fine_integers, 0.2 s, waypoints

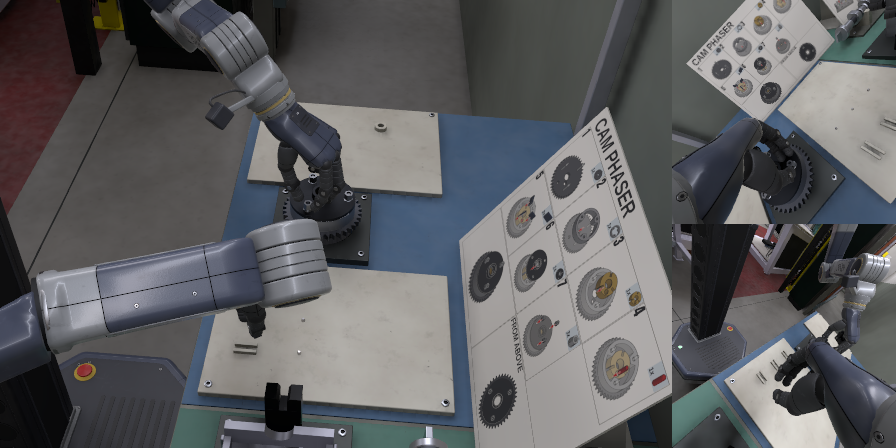R 387 -237 114, 1 0 -100, -34 94 0, 10, tips 15 35 125, 23 59 125, 6 60 125, -10 40 66, -21 39 60. L 429 20 81, 1 -1 -100, -95 31 -1, 14, tips 15 -32 124, 24 -61 126, 6 -61 126, -10 -40 66, -21 -39 60. Base. Camera 487 -793 802, -1 73 -69, 100 6 4
38737,-23740,11390,-5427,30886,39,993,1483,3463,12468,2339,5933,12542,635,5979,12545,-955,4014,6577,-2102,3876,5981,42948,2016,8135,18482,-25380,219,1393,1491,-3231,12389,2370,-6128,12552,650,-6122,12565,-967,-3986,6595,-2130,-3903,5972,0,0,0

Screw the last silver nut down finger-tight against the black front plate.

38761,-23738,11379,-5425,30886,41,1049,1497,3531,12470,2435,5938,12543,639,6073,12556,-964,4015,6533,-2079,3869,5986,42948,2066,7937,24013,-20269,56,1292,1483,-3422,12440,2370,-5881,12551,651,-5830,12568,-976,-4067,6518,-2111,-3915,5993,5,27,-2
